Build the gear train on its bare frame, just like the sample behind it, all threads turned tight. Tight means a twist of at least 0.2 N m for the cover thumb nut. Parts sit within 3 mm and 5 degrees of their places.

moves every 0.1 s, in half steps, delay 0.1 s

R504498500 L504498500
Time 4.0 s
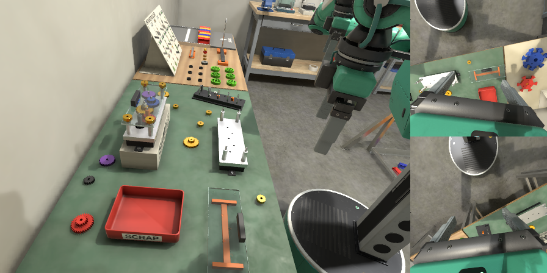C538 R614564460500600500461500408110e639548540 L560561337500600500461500408110e631519278

B503501502
B510503507
R500500502 B519505514
B529508521
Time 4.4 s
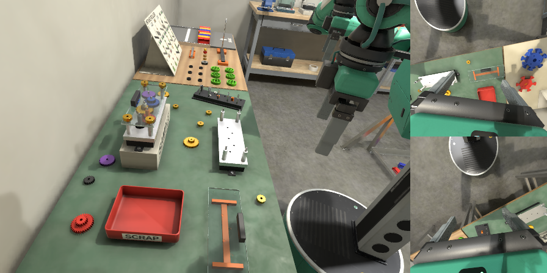C538 R612563459500600500463500407110e636548539 L559560335500600500462500407110e631519278

B538511527
B545514532
B551516536
B556517540
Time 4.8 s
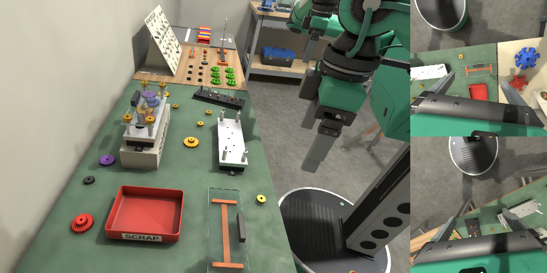C538 R590564452500600500471500404110e611548535 L548561324501600500470500404110e626519274

B558518542
B559518543
B559518543
B558518542
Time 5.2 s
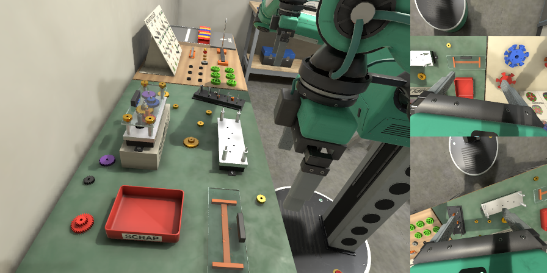C538 R560564439500600500483500402110e572548524 L534561307501600500483500402110e618519266

B554517539
B548515534
B541512530
B533509524
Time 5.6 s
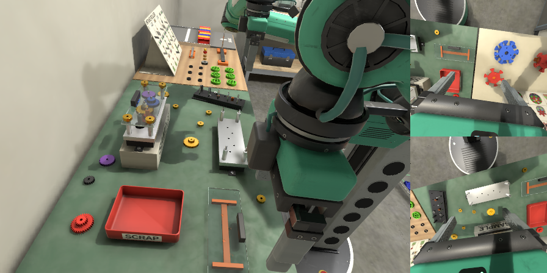C538 R536564424501600500494500400110e536548509 L524561289501600500493501400110e612519258

B524507517
B515504510
hold
hold
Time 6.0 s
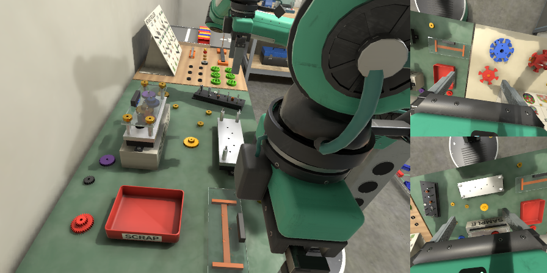C538 R526564417500600500498500400110e520548501 L521561282501600501498501400110e610519255

hold
hold
hold
hold
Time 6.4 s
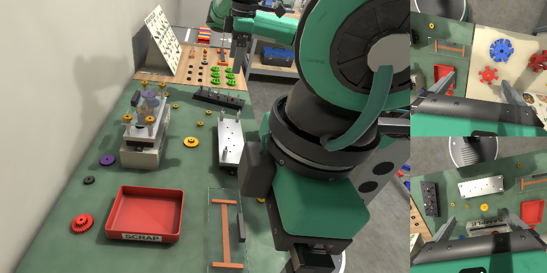C538 R527563417500600500498500400110e520548501 L521561283500600500498500400110e609519255

hold
hold
E496502
E476511
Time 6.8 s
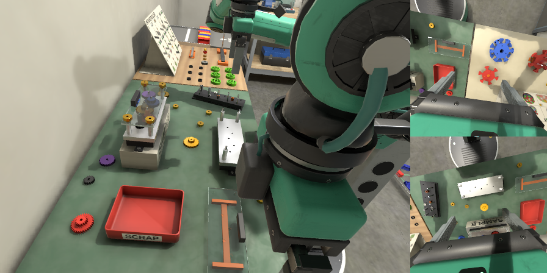C538 R527564417500600500498500400110e520548501 L521561283500600500498500400110e609519255

E445524
E416536
E403542
E414537
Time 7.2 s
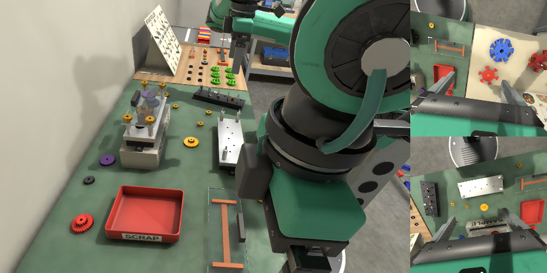C538 R527564417500600500498500400110e520548501 L521561283500600500498500400110e609519255

E443525
hold
hold
hold
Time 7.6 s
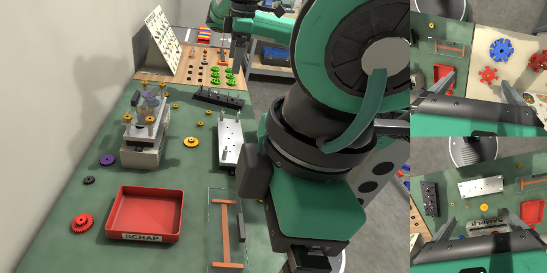C538 R527564417500600500498500400110e520548501 L521561283500600500498500400110e609519255

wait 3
R502500502 L502498502
hold
Re500500500 Le496494500
Re500496502 Le496492498
Re500494504 L504500502e496490496
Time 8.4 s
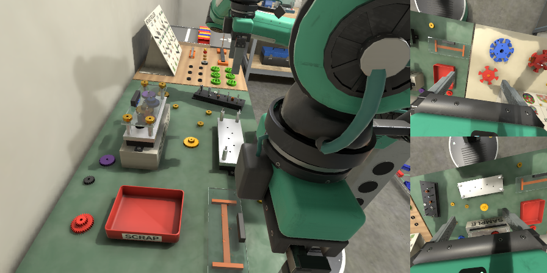C538 R526564417500600500498500400110e520548501 L521561283500600500498500400110e609519255

Re500492504 Le496488494
Re500490504 Le496486494
R502502502e502490506 Le496484494
Re502488506 Le496482494
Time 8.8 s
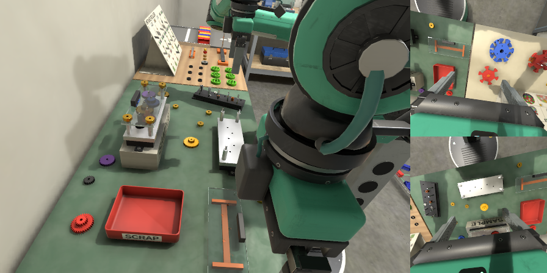C538 R526564417500600500498500400110e520546502 L521561283500600500498500400110e609517253

Re502486506 L502498502e496482494
Re502486506 Le496482494
Re504488506 Le496482494
Re504484506 Le496480494
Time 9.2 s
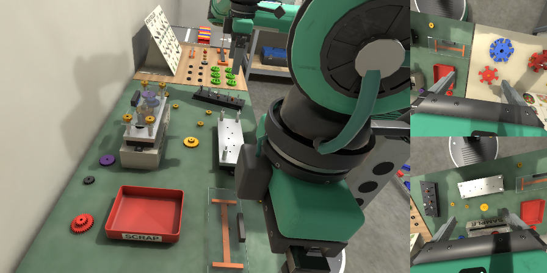C538 R526564417500600500498500400110e520543503 L521561283500600500498500400110e609513252

Re504484506 Le496480494
Re504484506 Le496480496
R502498502e504484506 Le496482496
Re504486504 Le496484496
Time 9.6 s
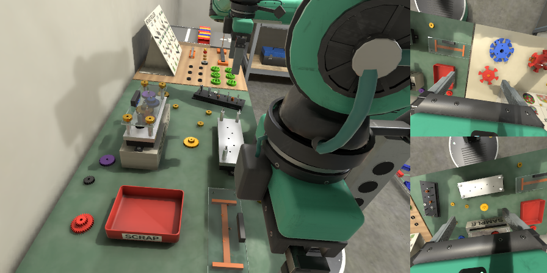C538 R526564417500600500498500400110e521540505 L521561283500600500498500400110e609510251

R502496502e504488502 L504496502e496484498
Re502490502 Le498486498
Re502492502 Le498488498
R502496502
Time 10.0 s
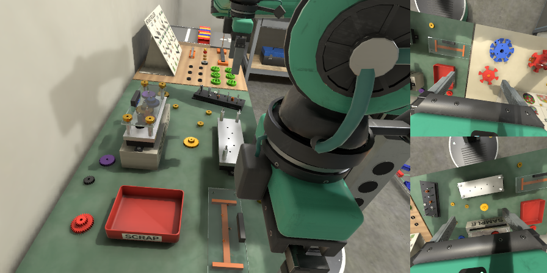C538 R526564417500600500498500400110e522537506 L521561283501600500498500400110e608507250

hold
hold
hold
hold
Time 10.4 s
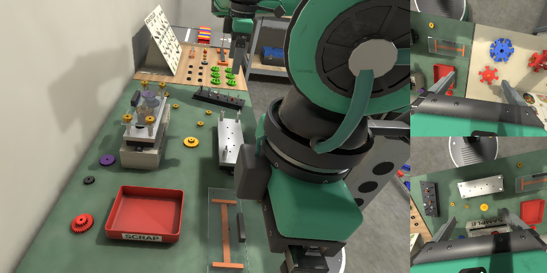C538 R526564417500600500498500400110e522536506 L521561283500600500498500400110e608506250

R508506514500500500496e504484516
R513516526500500500489e509470536
R517524542e518462554 L504496502
R522530553500500500491e524478563
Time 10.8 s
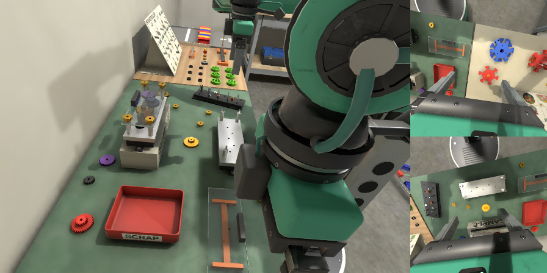C538 R528566420500600500498500400099e523533509 L521561283500600500498500400110e608505250

R522536567e536502573
R524542575500500500490e544522577
R526540575
R530544573500500500491
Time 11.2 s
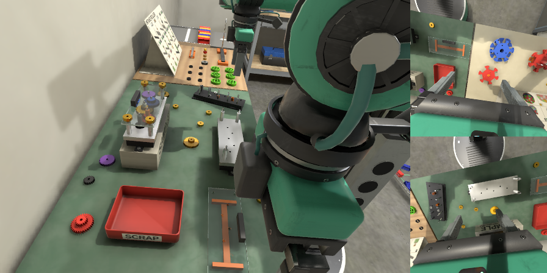C538 R532574435500600500498500400080e530532524 L521561283500600500498500400110e608505250

R530542573
R532544571500500500490
R532544571
R530544573500500498491
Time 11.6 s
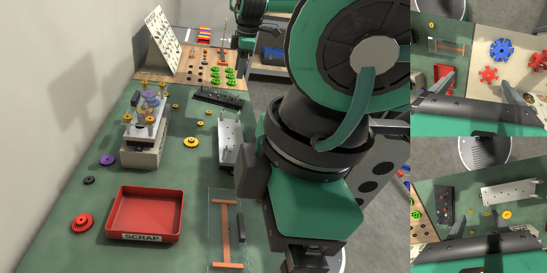C538 R538584450500600500498500400061e543537540 L521561283500600500498500400110e608505250

R530542573
R530542573500500500490
R528544573
R526546575500500500491
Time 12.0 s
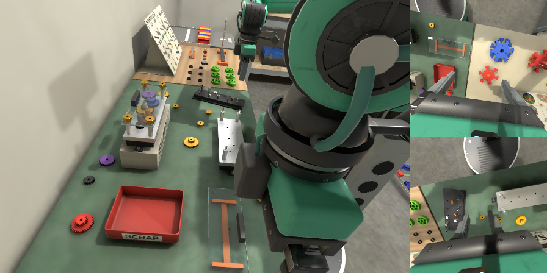C538 R544594465500600500498500400042e560539555 L521561283500600500498500400110e608506250

R526546573
R522546569500500500495
R516550554e561488526
R511552536 L504498500
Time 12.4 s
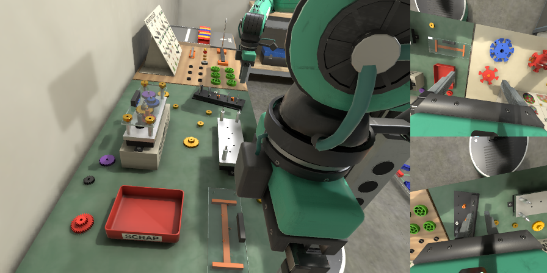C538 R548604480501600499498500400028e579538565 L521561283500600500498500400110e608506250

R507550518
R504544506
R502536502
R500526502500500502503
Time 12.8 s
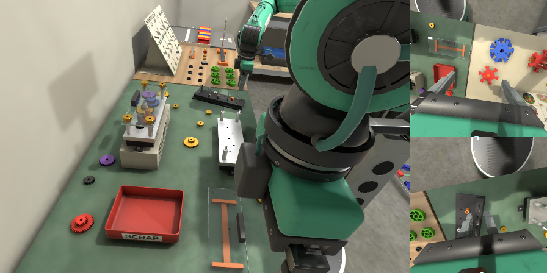C538 R549614483501600500498500400028e584539567 L521561283500600500498500400110e608505250

hold
R502502500500500500496
hold
hold
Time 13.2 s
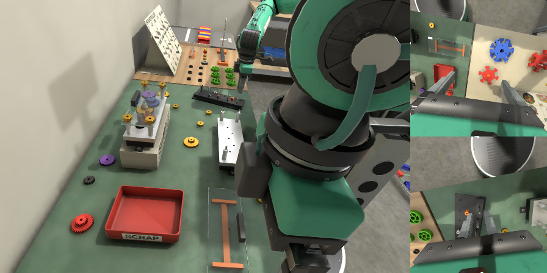C538 R549617483501600500498500400027e584540567 L521561283500600500498500400110e608505250

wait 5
R502498502
hold
hold
hold
R502514498500498500503
R502528498500498502495
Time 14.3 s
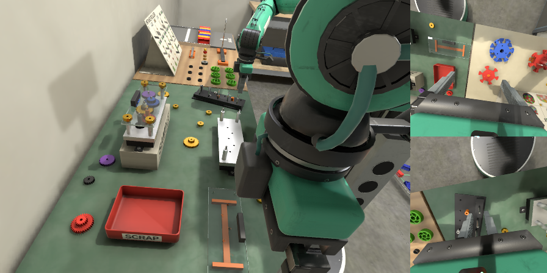C538 R549617483500600500498500400028e584540567 L521561283500600500498500400110e608505250

R502538498
R502538498500500500497
R504532498
R504522500
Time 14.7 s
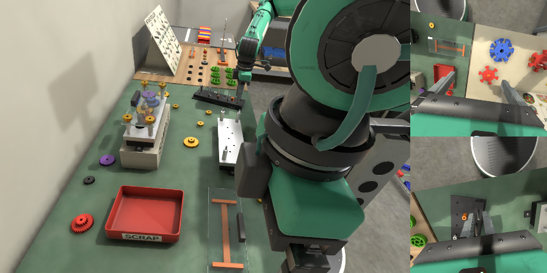C538 R549625483500600500499500400021e583543566 L521561283500600500498500400110e608505250

R504512500
hold
hold
hold
R502498502500500500480
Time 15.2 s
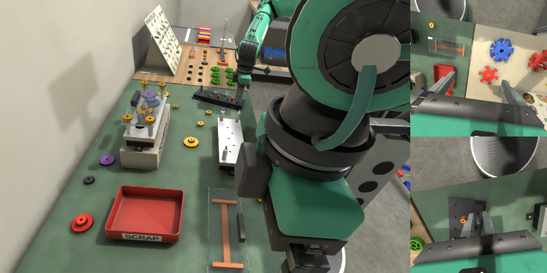C538 R550627482500600500499500400021e583545565 L521561283500600500498500400110e608505250

hold
hold
hold
hold
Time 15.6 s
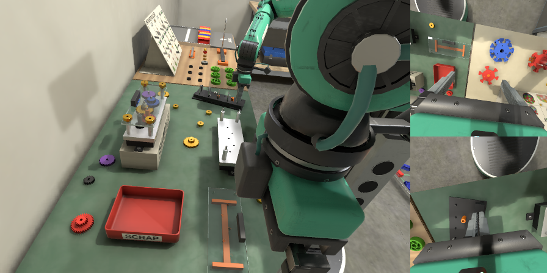C538 R550627483500600500499500400005e583545565 L521561283500600500498500400110e608505250

hold
R502484500
R500466500
R502444500
R502428500e500468508
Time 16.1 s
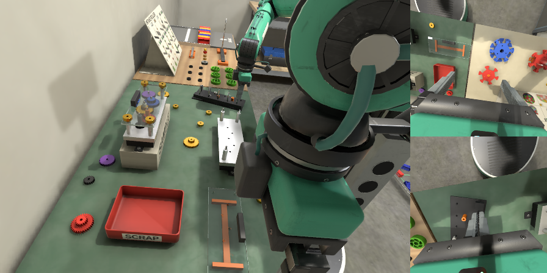C538 R550624483500600500499500400005e583544565 L521561283500600500498500400110e608505250

R498420496e492468504
R494420486e482476499
R489430470
R487446456
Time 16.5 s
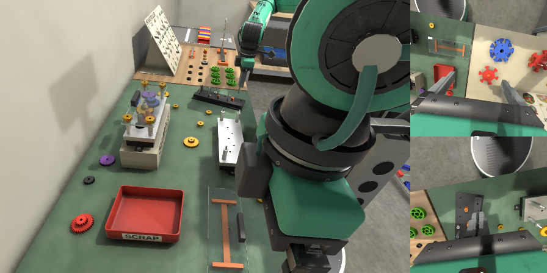C538 R549608481500600500499500400005e582538567 L521561283500600500498500400110e608506250

R484470438
R482486422
R477492413
R475494411
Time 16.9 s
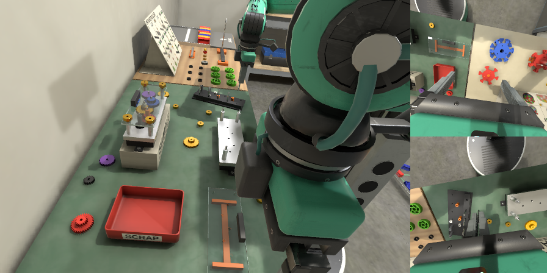C538 R545601469501600500499500400005e567541559 L521561283500600500498500400110e608506250

R475496409
R477498407e411522413
R475500407e419518408
R475498407e427516406
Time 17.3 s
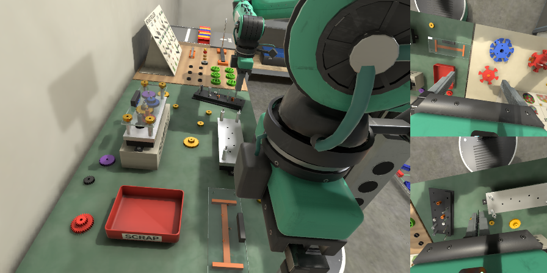C538 R540600449501600500499500400005e547547541 L521561283500600500498500400110e608506250

R481500405e437518404
R489502406
R493504408
R495504412
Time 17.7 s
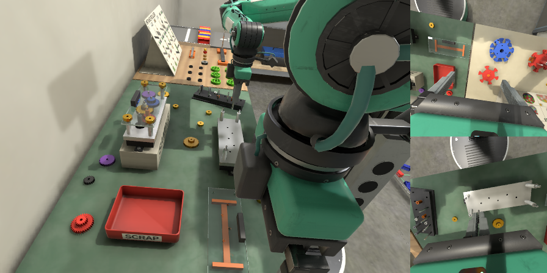C538 R536600428501600500499500400005e533551521 L521561283500600500498500400110e608505250

R495504408
R495504406
R497510410
R500520420e484510418
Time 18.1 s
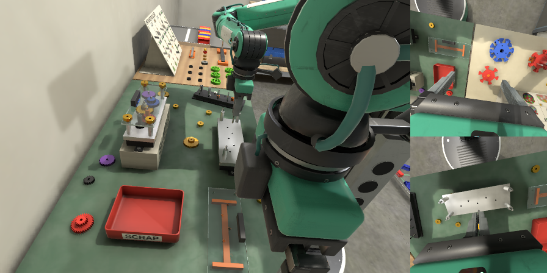C538 R534602408501600500499500400005e526554500 L521561283500600500498500400110e608505250

R500534444
R499544468
R500548488
R500544498
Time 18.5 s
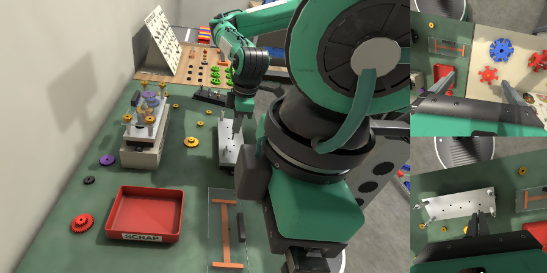C538 R534607395501600501499501400005e524558487 L521561282500600500498500400110e608505250

R502534500
R502524502
R502512502500500502500
hold
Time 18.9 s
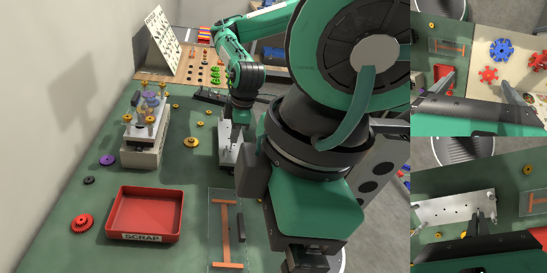C538 R534616394501600500499500400005e526562487 L521561283500600500498500400110e608505250

hold
hold
hold
R502502502
R504504504
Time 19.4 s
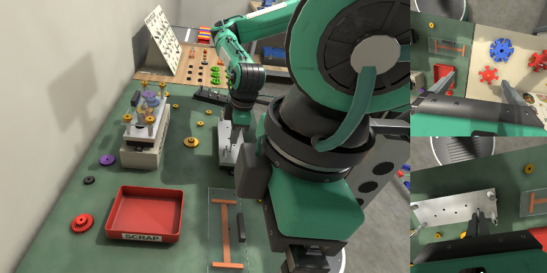C538 R534617394500600500499500400005e526562487 L521561283500600500498500400110e608505250

R506506504
R506504502
R504502502
R502500502
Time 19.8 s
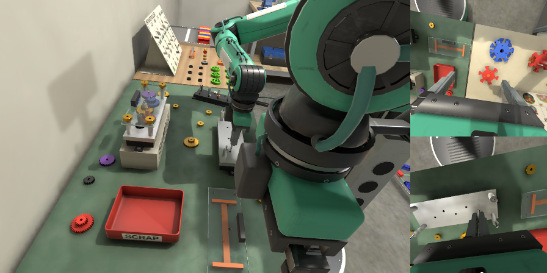C538 R534618395500600500499500400005e526563487 L521561283500600500498500400110e608505250

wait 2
R502502502
R502504502
R502506502
R502506502
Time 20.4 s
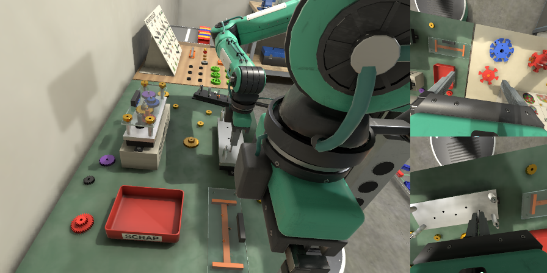C538 R534619395500600500499500400005e526563487 L521561283500600500498500400110e608505250

R502508502
R502510504
R502508504
R504506502
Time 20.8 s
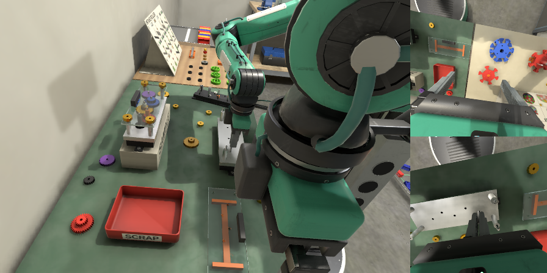C538 R534621395500600500499500400005e527564487 L521561283500600500498500400110e608505250

R504508502
R502508502
hold
hold
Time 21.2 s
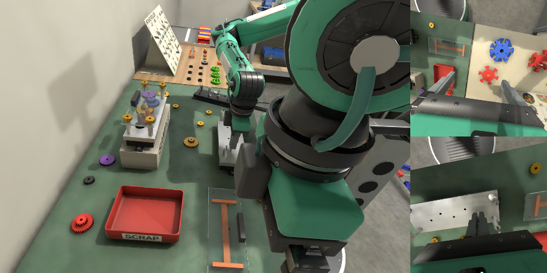C538 R534622394499600500499500400005e527565487 L521561283500600500498500400110e608505250

hold
R502506502
R502508502
R502512502
R504514502
hold
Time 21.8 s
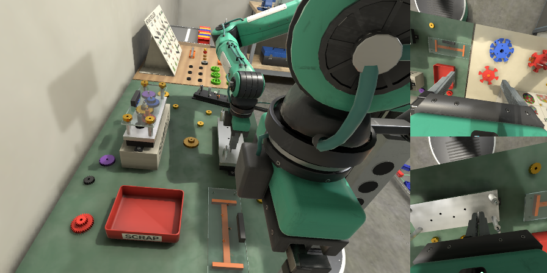C538 R534622394499600500499500400005e527565487 L521561283500600500498500400110e608505250

hold
R504510502
R504508502
R504504502
R504500502
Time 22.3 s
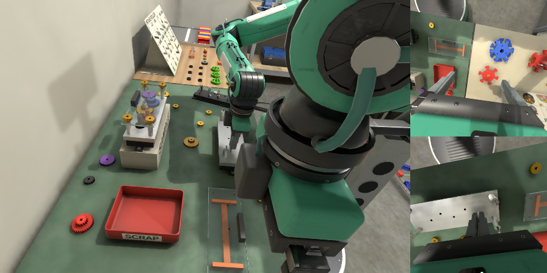C538 R534622394499600500499500400005e527565487 L521561283500600500498500400110e608506250

R504498502
R504494502
hold
hold
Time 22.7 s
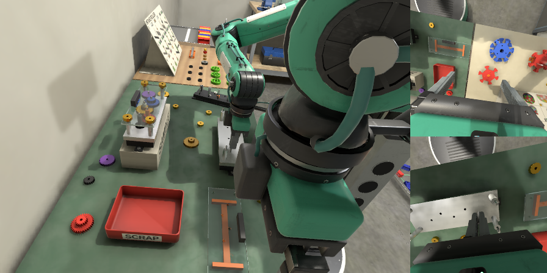C538 R534622394499600500499500400005e527565487 L521561283500600500498500400110e608505250

hold
R504496502
R504494502
hold
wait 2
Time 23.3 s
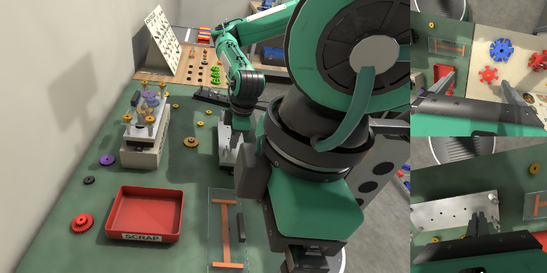C538 R534622394499600500499500400005e527565487 L521561283500600500498500400110e608505250

R504500504
R502506504e498496498
R502510504
R502512502
R504516502
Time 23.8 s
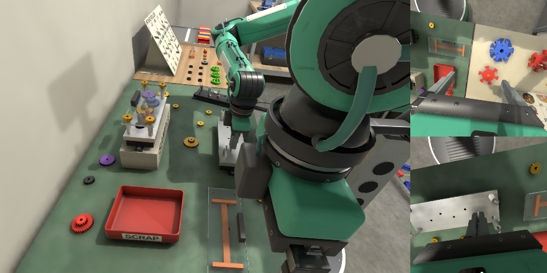C538 R534622395499600500499500400005e527564487 L521561283500600500498500400110e608505250

R506520502
hold
R504520504
hold
hold
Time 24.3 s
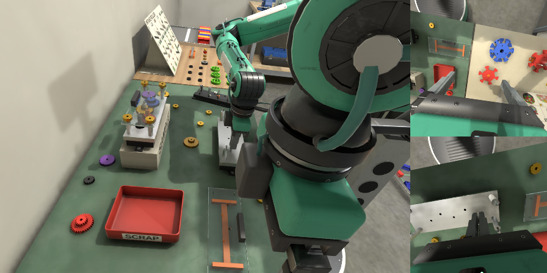C538 R534623394499600500499500400005e527564487 L521561283500600500498500400110e608505250

R504516504
R504510504
R504506502
R502502502
R502496502
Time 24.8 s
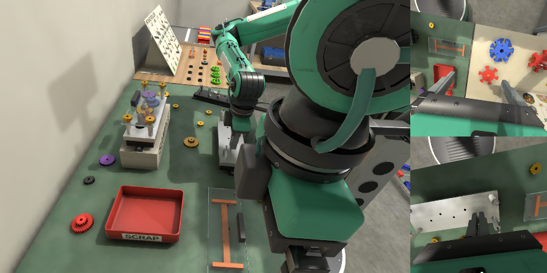C538 R534623394499600500499500400005e527564487 L521561283500600500498500400110e608506250

R504494504
R504492504
hold
hold
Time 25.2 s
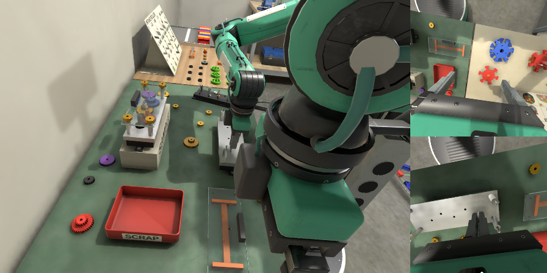C538 R534622395499600500499500400005e527564487 L521561283500600500498500400110e608505250

hold
R504500502
hold
R502502502
hold
R502502502
hold
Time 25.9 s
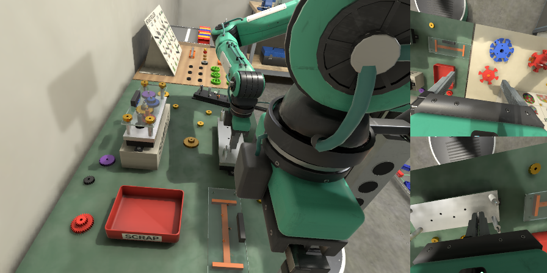C538 R534622395500600500499500400005e527564487 L521561283500600500498500400110e608505250

hold
hold
R502498502500500500515
hold
hold
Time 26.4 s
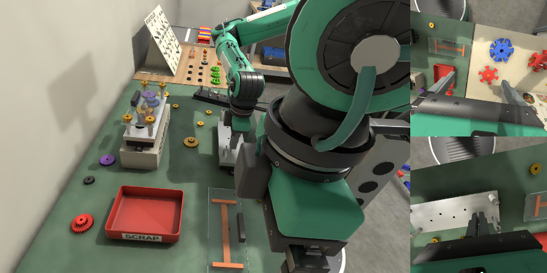C538 R534623395500600500499500400009e527564487 L521561283500600500498500400110e608505250

hold
hold
hold
hold
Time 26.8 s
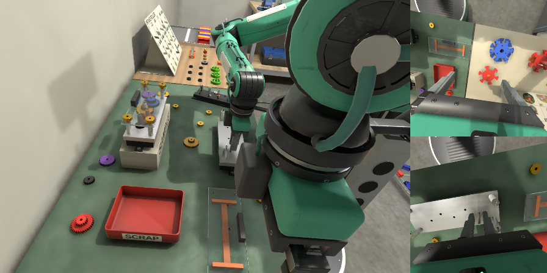C538 R534623395500600500499500400020e527564487 L521561283500600500498500400110e608505250

R502484502
R502466504
R500450504
R500444508
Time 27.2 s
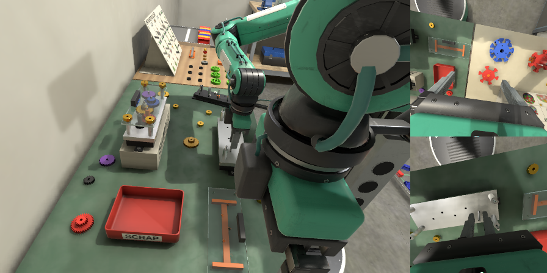C538 R534619395500600500499500400020e526563487 L521561283500600500498500400110e608505250

R501450528
R504464554e499474548
R504480576
R505490586
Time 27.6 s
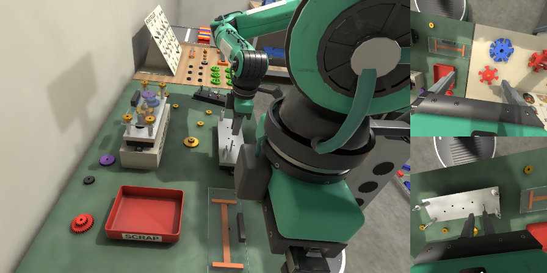C538 R534609400500600500499500400020e525558493 L521561282500600500498500400110e608505250

R507496592
R507496594
R507498594
R507500594e541480591
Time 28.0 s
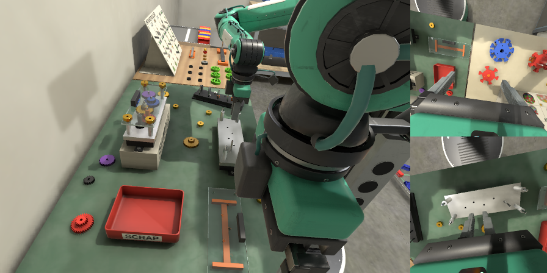C538 R535608419500600500499500400020e530556512 L521561283500600500498500400110e608505250

R507502592
R509502592502500500504
R511502594
R511500594500500498497
